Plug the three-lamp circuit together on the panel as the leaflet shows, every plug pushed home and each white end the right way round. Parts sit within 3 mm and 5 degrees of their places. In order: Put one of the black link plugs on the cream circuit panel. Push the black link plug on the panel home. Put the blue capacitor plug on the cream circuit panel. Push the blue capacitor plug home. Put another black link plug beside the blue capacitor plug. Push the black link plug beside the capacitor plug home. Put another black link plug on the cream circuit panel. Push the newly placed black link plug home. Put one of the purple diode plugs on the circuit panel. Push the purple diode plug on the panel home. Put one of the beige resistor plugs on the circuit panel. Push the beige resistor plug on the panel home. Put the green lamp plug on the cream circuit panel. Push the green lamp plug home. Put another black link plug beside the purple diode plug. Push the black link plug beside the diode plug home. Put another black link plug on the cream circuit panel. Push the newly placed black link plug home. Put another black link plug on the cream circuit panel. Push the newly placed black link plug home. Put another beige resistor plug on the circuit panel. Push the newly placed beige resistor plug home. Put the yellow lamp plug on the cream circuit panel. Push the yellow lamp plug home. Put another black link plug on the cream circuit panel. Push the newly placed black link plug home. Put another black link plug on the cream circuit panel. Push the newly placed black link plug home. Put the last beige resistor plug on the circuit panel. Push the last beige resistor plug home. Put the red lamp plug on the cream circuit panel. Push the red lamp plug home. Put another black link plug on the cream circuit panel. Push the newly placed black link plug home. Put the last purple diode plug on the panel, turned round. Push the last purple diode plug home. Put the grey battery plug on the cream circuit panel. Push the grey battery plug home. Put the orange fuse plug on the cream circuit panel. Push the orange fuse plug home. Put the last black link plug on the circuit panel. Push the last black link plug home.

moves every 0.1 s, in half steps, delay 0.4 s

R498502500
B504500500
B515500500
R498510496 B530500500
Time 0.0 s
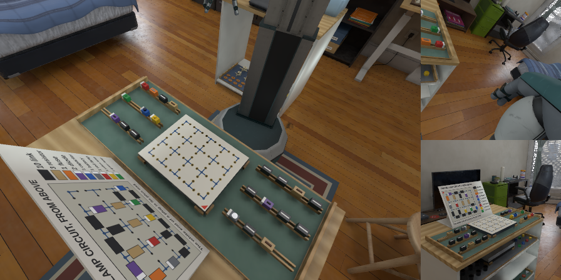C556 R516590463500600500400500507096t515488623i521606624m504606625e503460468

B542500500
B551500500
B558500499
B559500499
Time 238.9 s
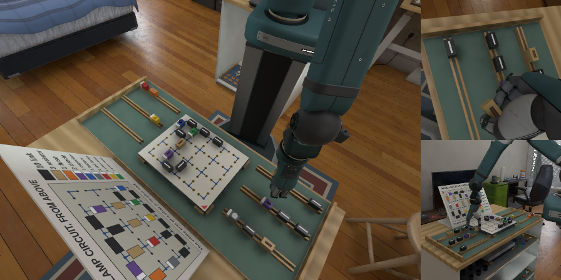C556 R550624313503580560496560420011t519552620i523579599m505579604e554493354

R446510517500468500500
R446510517500468500500
R446508519500468500500
R444506519500466500500
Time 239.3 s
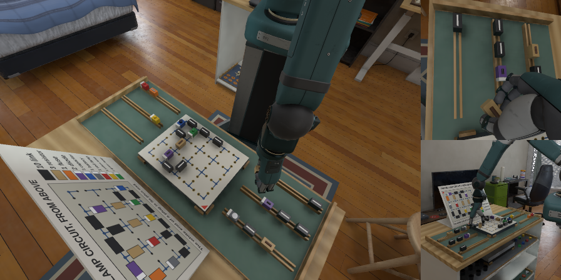C556 R537624316488580559516560422011t519552620i523579599m505579604e548493355

R444506519500466500500
R446508519500468500500
R446510519500468500500
R446510517502468500500
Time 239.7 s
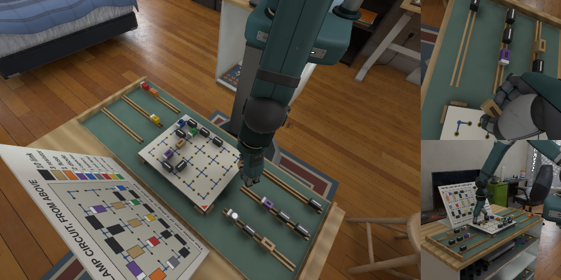C556 R526624320475580555533560427011t519552620i523579599m505579604e542493357

R446508517502468500500
R446508517500468500500
R450508518500470500500
R456508516500472500500
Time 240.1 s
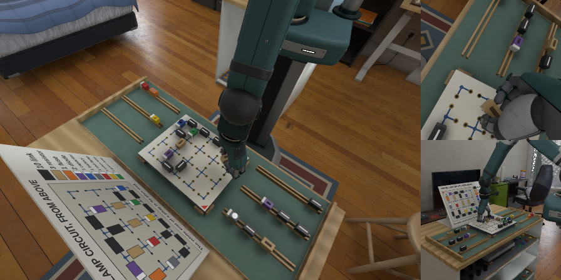C556 R512625324461580546552561440011t519552620i523579599m505579604e536493359

R460506515500476500500
R466506514500478500500
R469506512500482500500
R473506509500486500500
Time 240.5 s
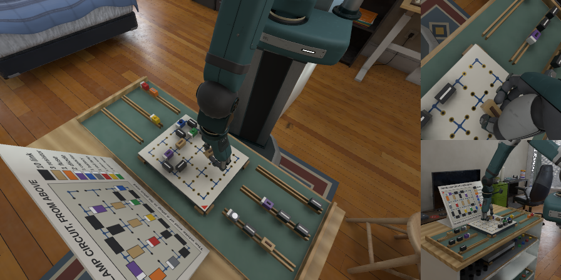C556 R502625327452580537563560451011t519552620i523579599m505579604e531494362

R479508509500488500500
R485512506500490500500
R490518503
R492524503500498500500
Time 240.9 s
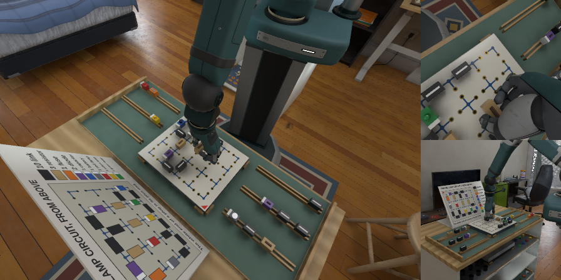C556 R494624329448580530569560460011t519552620i523579599m505579604e527494364

R494530503
R498532500
R500532500
R500528500
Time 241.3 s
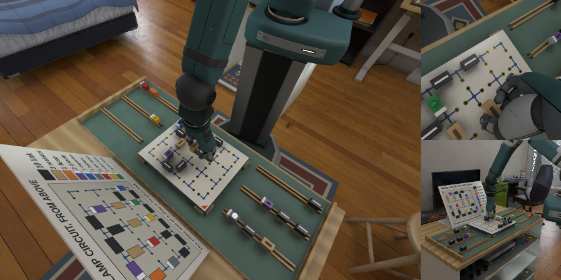C556 R491627331446580528571560464011t519552620i523579599m505579604e525495364

R500520500
R500514500
R500510500
hold
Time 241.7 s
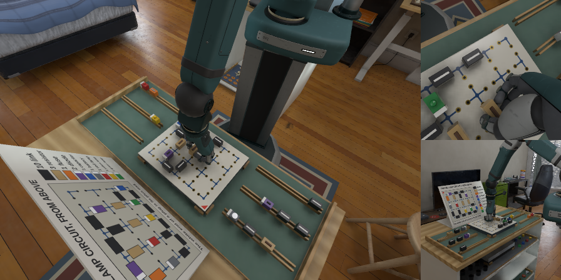C556 R491631330446580528571560464011t519552620i523579599m505579604e524499362

hold
R500508500498502500500
R502510502500506500500
R502510502500508500500
R500510500500506500500
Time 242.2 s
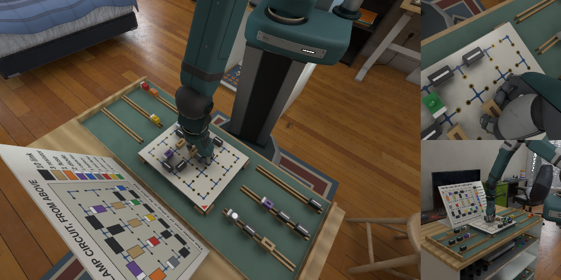C556 R491632331446580528571560464011t519552620i523579599m505579604e523499362

R500512500
R500514500
R500512500
R498514502
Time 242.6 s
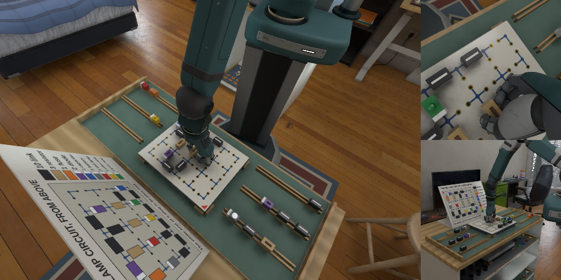C556 R491633331448580530569560460011t519552620i523579599m505579604e523500361

R498514502
Rt500507497
R500512500
Rt499507496
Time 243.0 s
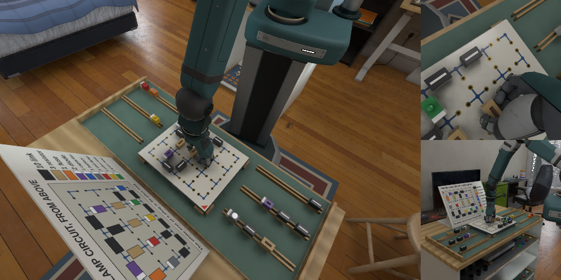C556 R491634331448580530569560460011t519552620i523578599m505579604e523500361

hold
hold
Rt495491504i500499500
Ri500500501
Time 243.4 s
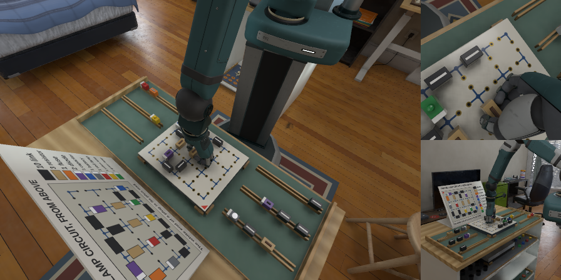C556 R491634331448580530569560460011t519552620i523578599m505578604e523501361

Rt495490503i500501500
Rt499490503i500501500m500501500
Rt501494502
Rt502497501
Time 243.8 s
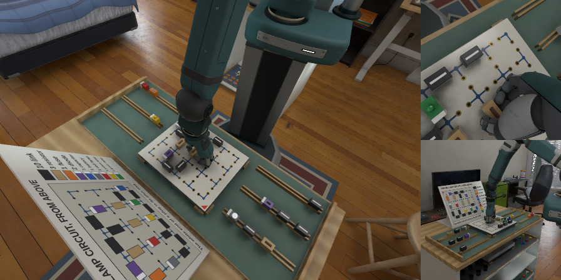C556 R491635331448580530569560460017t515545623i523578599m505578604e523501361

hold
Rt501501500
hold
hold
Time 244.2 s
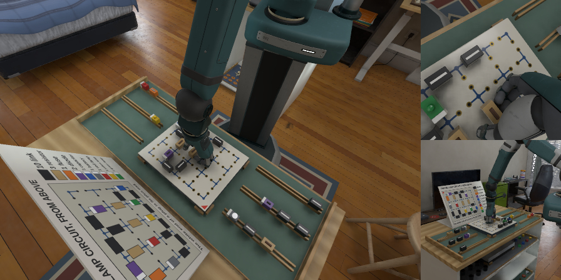C556 R491635331448580530569560460024t516539625i523579599m505578604e523501361

R500506498
R500502498
R500496500
R500490500t500501499
R504488498
R509492495t500501499
R519500492t500501500
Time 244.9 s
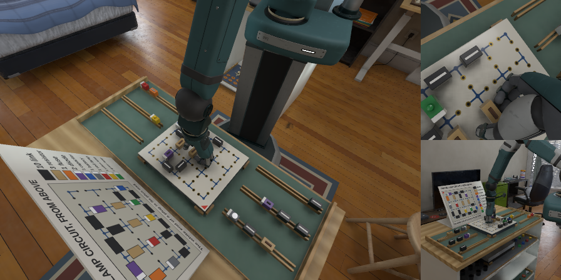C556 R491633331448580530569560461024t516539625i523579599m505579604e523500361

R525504489
R521506489
R517508492
R510510497
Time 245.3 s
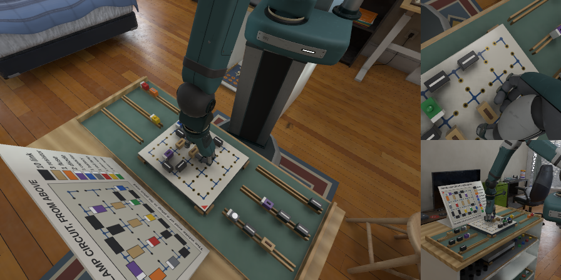C556 R494630329448580530569560460023t516541624i523579599m505579604e525498362

hold
R500512500
R500516500
R502518500
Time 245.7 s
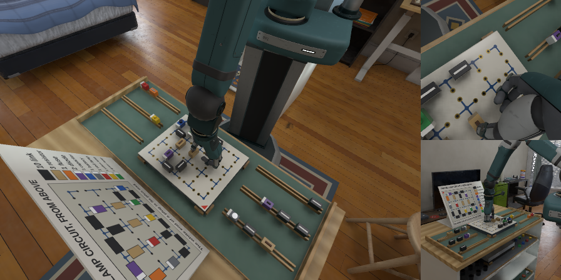C556 R497630328448580530569560460023t516541624i523579599m505579604e528497361

R502516498t500500499
R502518498t499502498
R500520500
R500520500t500506497
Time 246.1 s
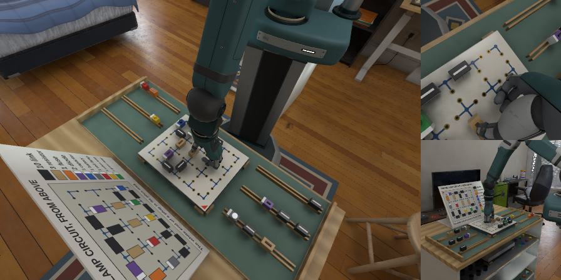C556 R498631328448580530569560460024t516540625i523579599m505579604e527498360

R500520500t501510496
R500520502t503514495
R500520502t505518494
R500520502t506521492
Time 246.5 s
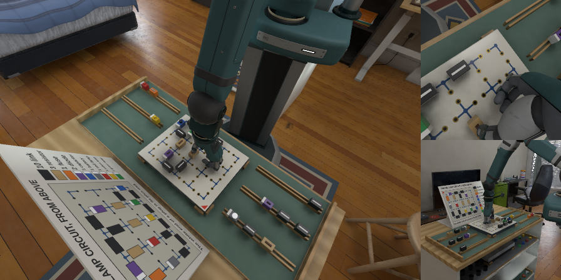C556 R498633327447580530569560460024t514539623i523579599m505579604e527499359

R500520502t507523491
R502520502t505524490
hold
Rt503523490
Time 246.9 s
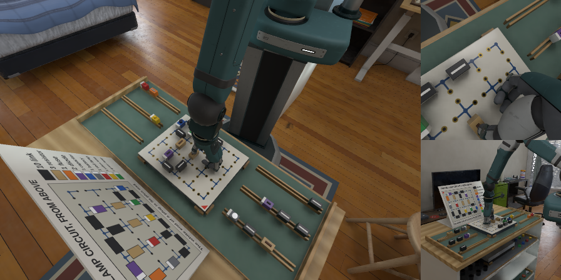C556 R497633327447580530569560460022t516542623i523579599m505579604e527500359

Rt502520491
Rt501518492
R502518502t500515493
R502514502t500513494
R502506502t499511495
R502494500t500509495
R502480500
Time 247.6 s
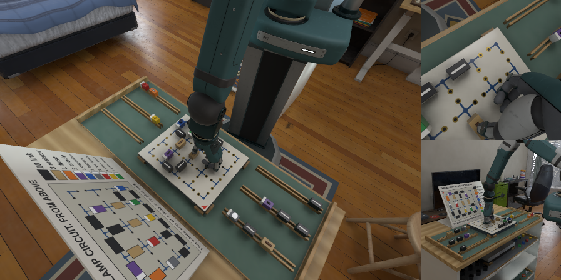C556 R498633327447580530569560460021t516543624i523579599m505579604e527500359

R500472502t501495502
R498474502t500491504
R498480500t500491504
R498490498t500494503
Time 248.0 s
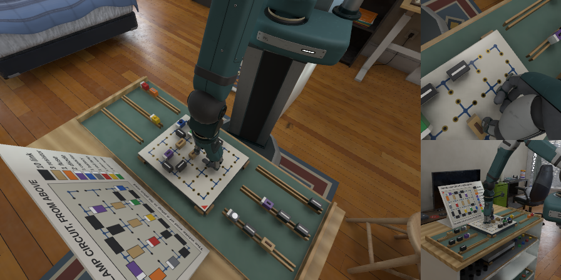C556 R498630327447580530569560461012t515552619i523579599m505579604e528497360

R500500500
hold
hold
R500508500t514505499i500493500m500495500
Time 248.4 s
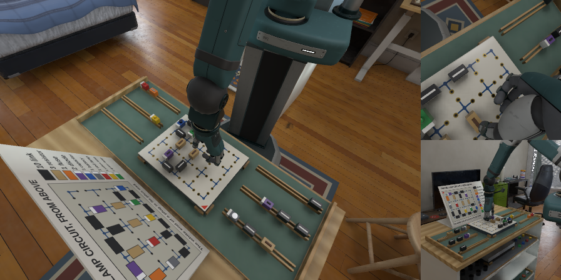C556 R498624327447580530569560460022t516542623i523579599m505579604e529493363

R500508500500502500500t537518490i500496499m500496498
R500508502t546533476i500496498m500496498
R498508502500504500500t535543463i500495500m500497501
R495508505500506500500t515538464
R493510507500508500500t502524475m500498502
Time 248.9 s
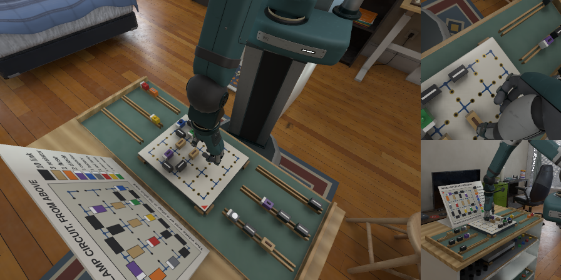C556 R498624328448580530569560460017t524543624i523575599m505576604e529493363

R491510509500512500500t496511490i500499501
R487508512500514500500
R485506512500518500500
R484506514500520500500
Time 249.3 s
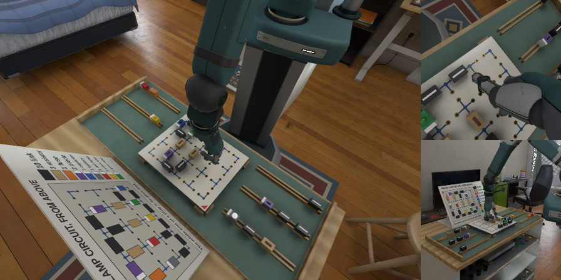C556 R497624328449580532568560458000t569589585i523570599m505573604e529493364

R480508519500524500500
R478508521500526500500
R477508523500528500500
R473508526500530500500
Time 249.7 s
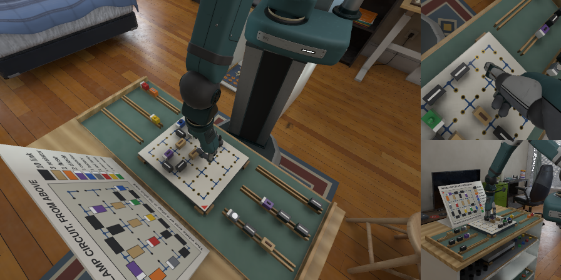C556 R494623332454580539561560449000t565595580i523569599m505572605e527493365

R473510526500532500500
R475510525500532500500
R473508524500532500500
R473508524500532500500
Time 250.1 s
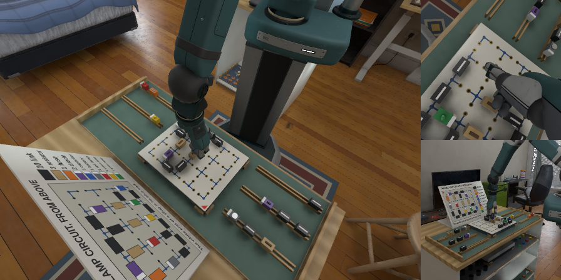C556 R490624336462580547550561438000t565595580i523569599m505572605e523493368

R471508524500532500500
R471506526500532500500
R475506525500532500500
R475508525500532500500
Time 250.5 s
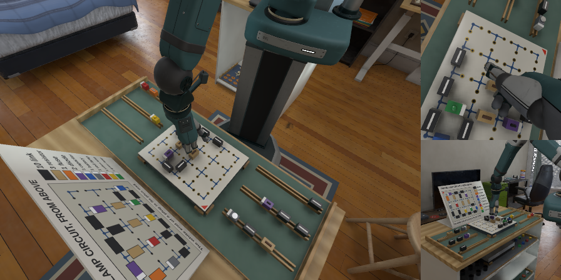C556 R484624343477580556531561427000t565595580i523569599m505572605e518494371

R473508528500532500500
R473506528500532500500
R473506526500532500500
R473508526500532502500
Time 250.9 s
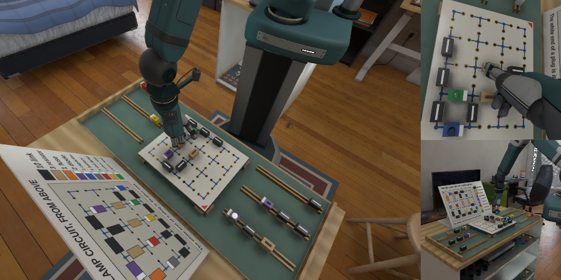C556 R479624348489580560514561422000t565595580i523569599m505572605e514494375

R471508526500532502500
R471508528500532500500
R473508528500532500500
R473508526500530500500
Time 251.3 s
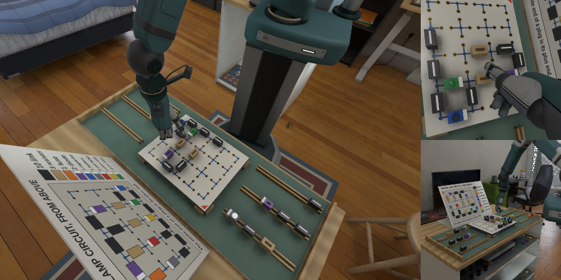C556 R473623354506580560492561421000t565595580i523569599m505572605e510495379

R475508523500528500500
R477508523500526500500
R478508521500524500500
R482508518500522502500
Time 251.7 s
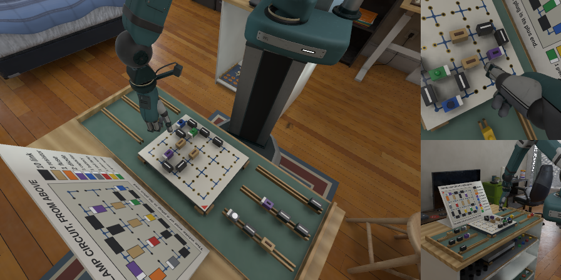C556 R467623360521579557473561425000t565595580i523569599m505572605e506496383

R486510516500518502500
R488512516500516500500
R489520511500512500500
R491526507500510500500
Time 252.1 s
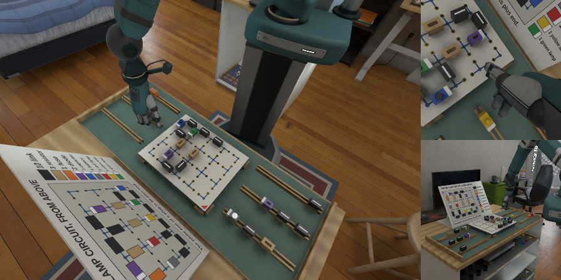C556 R463623364531580552459561432000t565595580i523569599m505572605e504497386

R495530505
R499532504500504500500
R498526502
R498516500
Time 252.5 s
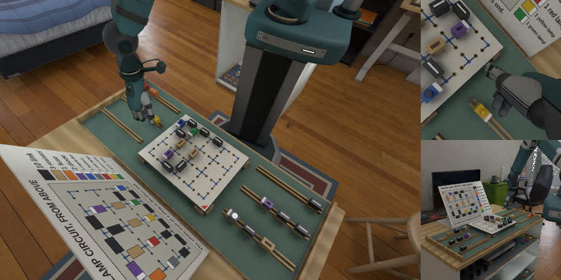C556 R461625367536580549453561436000t565595580i523569599m505572605e501499388

R500512500
hold
hold
hold
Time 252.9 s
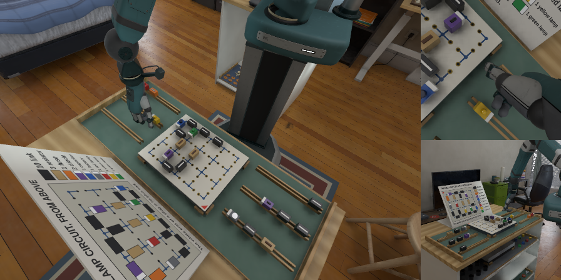C556 R460630367537579548451561437000t565595580i523569599m505572605e500501387

Rt504491505
Rt502492504
Rt510487505
Rt524472506
Rt524472505
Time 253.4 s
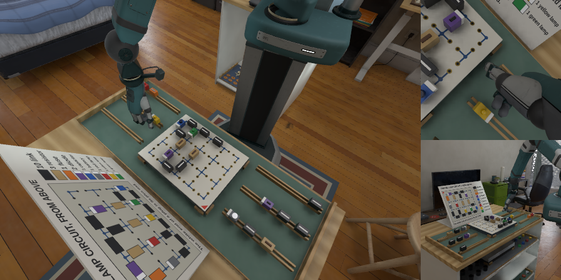C556 R460630367537580548451561437000t565595580i523569599m505572605e499501387

Rt521469503
Rt513472502
Rt508473502
Rt503475504
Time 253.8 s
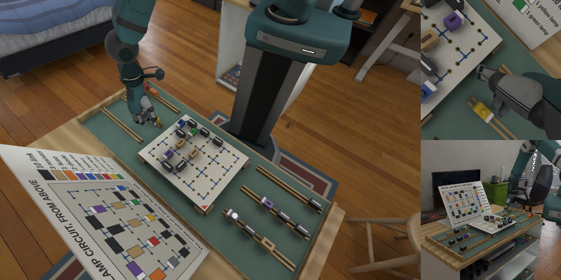C556 R460630367537580548451561437000t586568588i523569599m505572605e499501387

Rt500474504
Rt499474503
Rt495475504
Rt499477497
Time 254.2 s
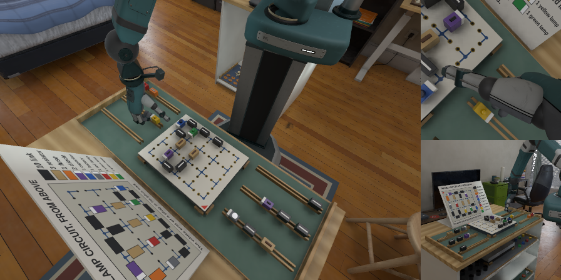C556 R460630367537580548451561437016t599539591i523569599m505572605e499501387

Rt490480505
Rt489486506
Rt488492508
Rt487495509
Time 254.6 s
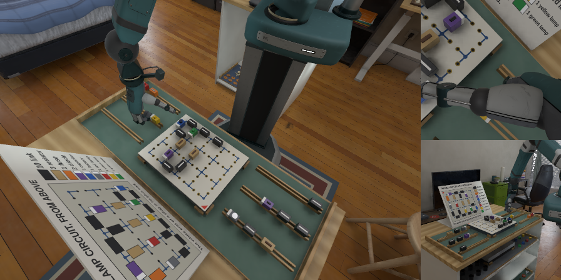C556 R460630367537580548451561437051t596505596i523569599m505572605e499501387

Rt485496509
Rt484497509
Rt485498508
Rt484498507
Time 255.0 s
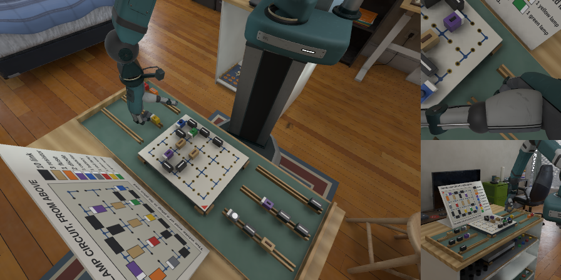C556 R460630367537580548451561437064t584491602i523569599m505572605e499501387

Rt485499506
Rt485499505
Rt485499504
Rt484500504
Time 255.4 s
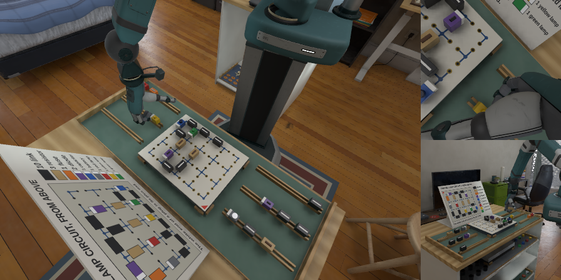C556 R460630367537580548451561437068t564487613i523569599m505572605e499501387

Rt497506502
Rt486514504
Rt485526505
Rt480534504
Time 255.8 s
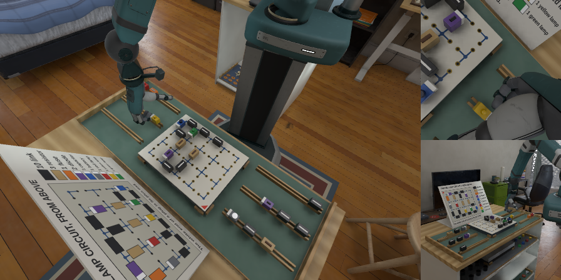C556 R460630367537580548451561437070t545486620i523569599m505572605e499501387

Rt483532500
Rt490527498
hold
hold
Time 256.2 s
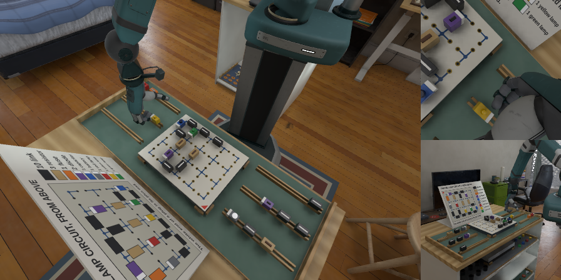C556 R460630367537580548451561437050t528505626i523569599m505572605e499501387

hold
hold
Rt500501500
R500510500500498500500
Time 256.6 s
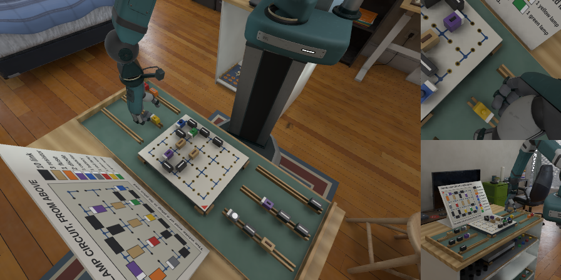C556 R460630367537580548451561437019t515537625i523569599m505572605e499501387

R500514500
R500518502500498500500
R498524500
R498530498
R500534498
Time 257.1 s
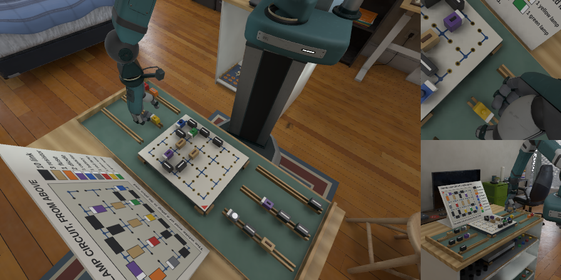C556 R460631367537580548452561437018t515538625i523569599m505572605e499502387

R500532500
R500530502
R502528502
R502522502
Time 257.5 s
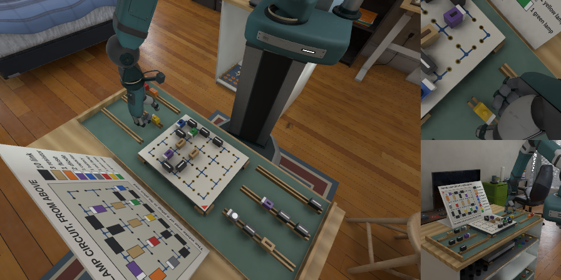C556 R460634367537579549452561437017t515538625i523569599m505572605e497505386

R502516502
R502512502
R502510502
hold
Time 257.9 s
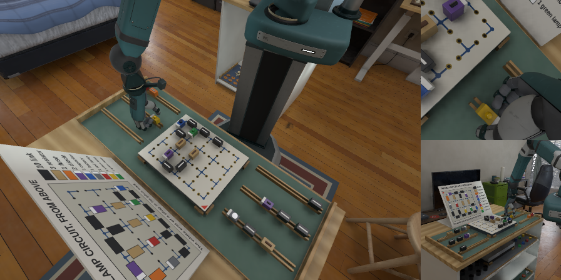C556 R460639368536579549452561436017t515538625i523569599m505572605e496508386

hold
hold
Rt502510497
hold
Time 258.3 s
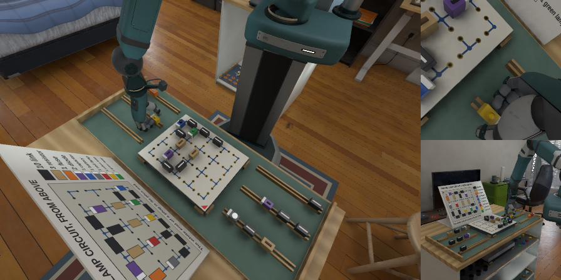C556 R460640368536580549452561436017t515538625i523569599m505572605e496508386

Rt502510496
Rt501510496
Rt501510496
Rt501510496
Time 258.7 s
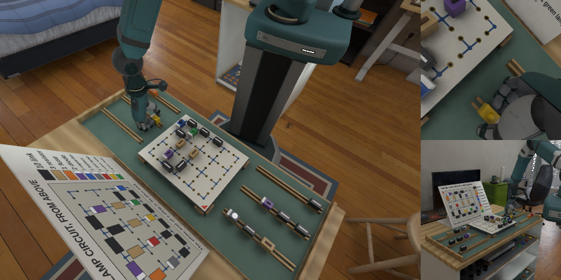C556 R460640368536580549452561436012t516544623i523570599m505572605e496508386

R500510500
hold
hold
R500508502
